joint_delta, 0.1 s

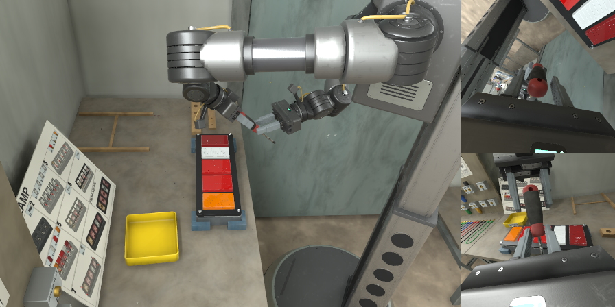R joints 32 22 -116 105 59 -22 27, 383 33 186, 69 69 -21, 71 -71 0, 27. L joints 83 21 -120 89 -39 36 -142, 419 68 225, -50 -49 -71, 78 -61 -13, 52. Torso joints 943. Base. Camera 94 1015 967, 27 -70 -66, -91 -40 6

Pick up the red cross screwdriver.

R500500500500500501500488 L479489501501510476504500
